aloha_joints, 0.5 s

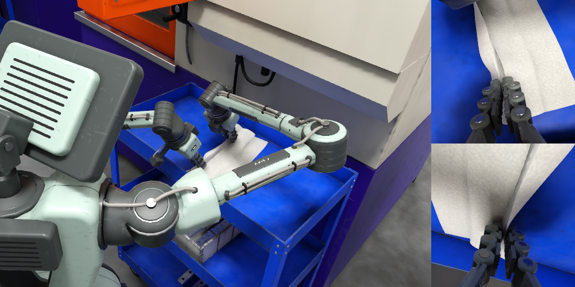R joints 115 67 -121 110 63 -74 -99, 599 -407 754, 45 -32 -84, 55 84 -3, 5. L joints 76 -13 -79 89 49 -84 55, 463 -310 755, 38 -39 -84, -68 -73 3, 3. Torso joints 202. Camera -370 -254 1450, 80 -9 -60, -4 -99 10
[1.325, -0.232, -1.373, 1.562, 0.860, -1.463, 0.960, 0.02, 2.010, 1.169, -2.106, 1.925, 1.100, -1.286, -1.735, 0.04, 0.202]

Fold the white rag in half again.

[1.460, -0.229, -1.319, 1.550, 0.924, -1.582, 0.935, 0.05, 2.090, 1.130, -2.048, 1.880, 1.214, -1.324, -1.679, 0.00, 0.202]
